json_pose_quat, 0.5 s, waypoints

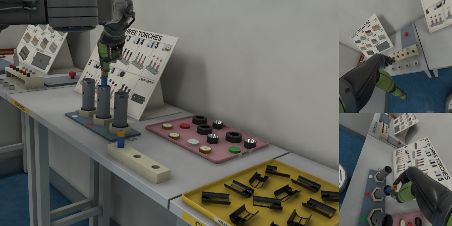R 371 -359 164, 1 1 -100, 70 71 1, 6, tips 15 32 123, 16 60 125, 7 45 63, -10 43 56, -22 42 50. L 390 215 182, 0 -1 -100, -100 0 0, 96, tips 15 12 123, 21 -106 124, 4 -106 125, -13 -107 122, -28 -104 102. Base. Camera -569 -1053 422, 85 43 -31, 47 -88 7
{"right": {"position": [0.371, -0.359, 0.164], "rotation": [0.002, 0.379, 0.925, 0.006], "gripper": 0.006, "thumb": [0.015, 0.032, 0.123], "index": [0.016, 0.060, 0.125], "middle": [0.007, 0.045, 0.063], "ring": [-0.010, 0.043, 0.056], "little": [-0.022, 0.042, 0.050]}, "left": {"position": [0.390, 0.215, 0.182], "rotation": [0.001, 0.707, -0.707, 0.003], "gripper": 0.096, "thumb": [0.015, 0.012, 0.123], "index": [0.021, -0.106, 0.124], "middle": [0.004, -0.106, 0.125], "ring": [-0.013, -0.107, 0.122], "little": [-0.028, -0.104, 0.102]}, "base": [0.000, 0.000, 0.000]}

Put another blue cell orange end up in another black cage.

{"right": {"position": [0.371, -0.359, 0.143], "rotation": [0.002, 0.383, 0.924, 0.000], "gripper": 0.000, "thumb": [0.015, 0.034, 0.124], "index": [0.016, 0.058, 0.125], "little": [-0.021, 0.042, 0.050]}, "left": {"position": [0.389, 0.215, 0.182], "rotation": [0.000, 0.707, -0.707, -0.001]}}
